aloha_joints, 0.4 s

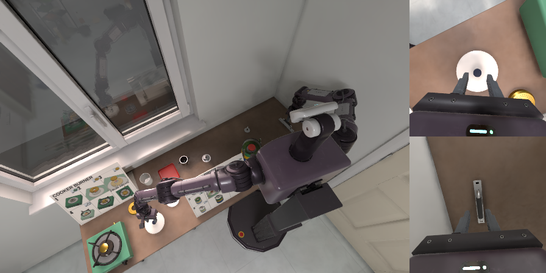R joints 78 49 -118 63 -52 9 98, 509 -426 874, 0 0 -100, -19 98 0, 35. L joints 53 78 -125 47 -37 27 58, 151 741 850, -23 7 -97, 33 94 -1, 42. Torso joints 879. Base. Camera -147 378 2118, 51 -9 -85, -31 -95 -8
[0.925, 1.366, -2.175, 0.824, -0.643, 0.467, 1.008, 0.38, 1.357, 0.864, -2.065, 1.091, -0.913, 0.154, 1.702, 0.32, 0.879, 0.000, 0.000, 0.000]

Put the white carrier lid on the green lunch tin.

[0.913, 1.364, -2.175, 0.818, -0.629, 0.471, 1.015, 0.38, 1.357, 0.863, -2.065, 1.091, -0.913, 0.154, 1.702, 0.32, 0.879, 0.000, 0.000, 0.000]
